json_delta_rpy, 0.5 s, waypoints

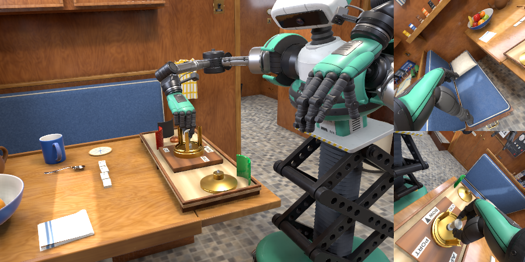R 494 -152 119, -1 -1 -100, -16 99 -1, 11, tips 14 28 124, 16 64 126, 6 45 62, -10 43 56, -22 41 51. L 410 400 301, 0 0 -100, -100 0 0, 96, tips 15 12 123, 21 -106 124, 4 -106 125, -13 -107 122, -28 -104 102. Base. Camera 807 832 471, -31 -89 -32, -94 35 -5

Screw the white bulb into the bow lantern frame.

{"right": {"position": {"x": 0.6, "y": -0.4, "z": -1.4}, "rotation": {"roll": 0.1, "pitch": -0.3, "yaw": -58.3}, "grip": 0.00, "thumb": {"thumb_x": 2.0, "thumb_y": 10.0, "thumb_z": -2.0}, "index": {"index_x": 1.5, "index_y": -13.0, "index_z": -4.4}, "ring": {"ring_x": -0.1, "ring_y": 0.2, "ring_z": -0.3}, "little": {"little_x": 0.4, "little_y": 0.0, "little_z": 0.0}}, "left": {"position": {"x": 0.3, "y": 0.0, "z": -0.4}, "rotation": {"roll": 0.1, "pitch": 0.0, "yaw": 0.1}}, "base": {"forward": 0.1, "left": 0.0, "turn_left": 0.0}}
